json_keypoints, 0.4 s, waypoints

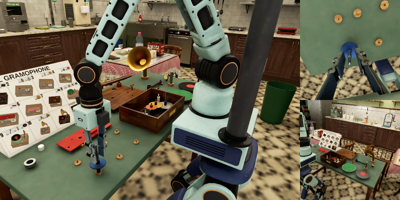R 297 296 86, 0 0 -100, 0 -100 0, 30. Base. Camera -115 661 530, 46 -78 -42, -85 -52 3
{"arm": {"points": [297.1, 296.7, 205.7, 297.0, 321.1, 85.7, 297.0, 271.4, 85.8]}, "base": [0.0, 0.0, 0.000]}

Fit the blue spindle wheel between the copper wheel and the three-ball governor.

{"arm": {"points": [297.3, 296.9, 205.8, 297.2, 309.9, 85.8, 297.2, 283.1, 85.9]}, "base": [0.0, 0.1, 0.000]}
